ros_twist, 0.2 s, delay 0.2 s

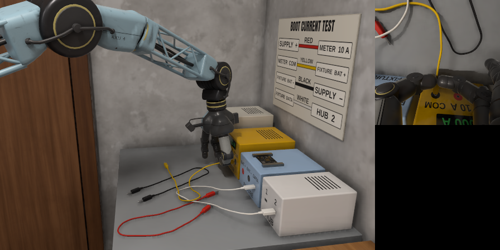R 988 133 853, 11 -4 -99, 32 95 -1, 0, tips 0 -13 159, 30 95 176, 0 9 160, -30 95 176. Camera 390 -631 1261, 50 82 -28, 85 -52 0

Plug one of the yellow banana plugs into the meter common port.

twist: {linear: {x: 0.012, y: -0.003, z: -0.005}, angular: {x: 0.00, y: 0.00, z: 0.00}}
gripper: {position: 0.000}
thumb: {thumb_x: 0.000, thumb_y: 0.000, thumb_z: 0.000}
index: {index_x: 0.000, index_y: 0.000, index_z: 0.000}
middle: {middle_x: 0.000, middle_y: 0.000, middle_z: 0.000}
ring: {ring_x: 0.000, ring_y: -0.006, ring_z: 0.000}
